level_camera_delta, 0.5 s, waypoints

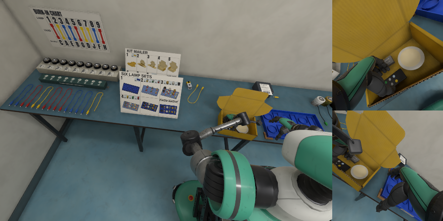R 686 783 433, 0 100 8, 6 -8 99, 96, tips 15 -10 124, 21 103 125, 4 103 125, -13 104 121, -28 102 103. L 486 899 513, -4 99 -15, -20 -16 -97, 49, tips 15 -13 125, 21 -76 126, 5 -77 126, -13 -73 122, -27 -73 110. Base. Camera 1746, 4 82 58, 100 -5 0

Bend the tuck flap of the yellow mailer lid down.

R500500500t500501500i500500500m500500500r500500500l500500500 L499452507502500500495t500496500i500500500m499501500r501496500l500495500 B500500500
